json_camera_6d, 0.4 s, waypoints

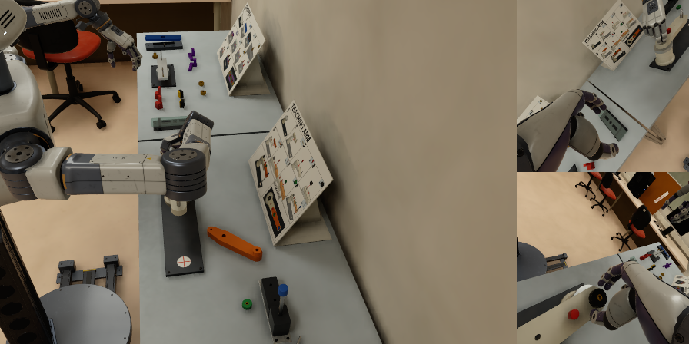R -264 -23 1471, -5 76 65, -72 -48 51, 44, tips 15 17 124, 23 76 125, 6 77 125, -10 40 66, -21 39 60. L -475 -378 1642, -6 76 65, -99 -14 8, 65, tips 15 -7 125, 24 -87 126, 7 -87 126, -10 -41 66, -22 -39 60. Base. Camera 1119, 6 -76 -65
{"right": {"position": [-0.264, -0.023, 1.471], "rotation": [-0.698, 0.440, -0.566, -0.715, -0.479, 0.509], "gripper": 0.044, "thumb": [0.015, 0.017, 0.124], "index": [0.023, 0.076, 0.125], "middle": [0.006, 0.077, 0.125], "ring": [-0.010, 0.040, 0.066], "little": [-0.021, 0.039, 0.060]}, "left": {"position": [-0.475, -0.378, 1.642], "rotation": [-0.153, 0.639, -0.754, -0.987, -0.142, 0.080], "gripper": 0.065, "thumb": [0.015, -0.007, 0.125], "index": [0.024, -0.087, 0.126], "middle": [0.007, -0.087, 0.126], "ring": [-0.010, -0.041, 0.066], "little": [-0.022, -0.039, 0.060]}, "base": [0.000, 0.000, 0.000]}

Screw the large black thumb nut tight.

{"right": {"position": [-0.265, -0.023, 1.471], "rotation": [0.128, 0.653, -0.746, -0.991, 0.049, -0.127], "gripper": 0.044, "thumb": [0.016, 0.017, 0.124], "index": [0.023, 0.076, 0.125], "middle": [0.006, 0.076, 0.125], "ring": [-0.010, 0.040, 0.066], "little": [-0.021, 0.039, 0.060]}, "left": {"position": [-0.474, -0.378, 1.643], "rotation": [-0.153, 0.638, -0.754, -0.987, -0.143, 0.080], "gripper": 0.065, "thumb": [0.015, -0.007, 0.125], "index": [0.024, -0.087, 0.126], "middle": [0.007, -0.087, 0.125], "ring": [-0.010, -0.041, 0.065], "little": [-0.021, -0.039, 0.059]}, "base": [0.000, 0.000, 0.000]}
